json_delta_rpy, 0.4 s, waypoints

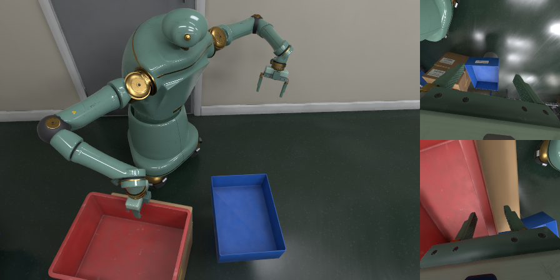R 437 -483 614, -1 -3 -100, -50 87 -2, 60. L 499 332 720, 10 -34 -93, 89 46 -8, 110. Camera 886 -695 1582, -37 52 -77, 77 63 6

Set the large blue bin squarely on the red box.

{"right": {"position": {"x": 13.5, "y": 26.9, "z": 92.0}, "rotation": {"roll": -1.4, "pitch": -0.7, "yaw": -0.1}}, "left": {"position": {"x": -0.2, "y": 0.2, "z": 0.3}, "rotation": {"roll": 0.0, "pitch": -0.1, "yaw": 0.1}}}
